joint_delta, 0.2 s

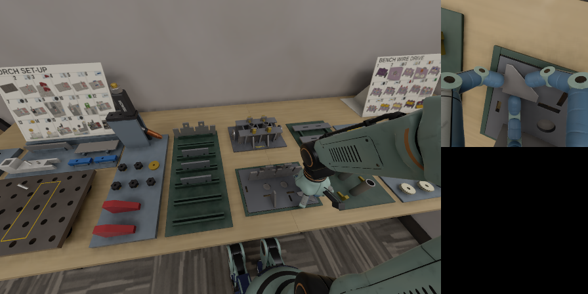R joints 17 -7 141 -22 37 -73, 226 -149 6, -8 -27 -96, 27 92 -28, 31, tips 0 -24 132, 21 12 133, -20 12 133. Torso joints 146. Base. Camera 60 199 536, 64 -9 -77, -14 -99 0

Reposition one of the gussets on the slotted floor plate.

R506505497501498498499t500500500i500500500m500500500 B500500500
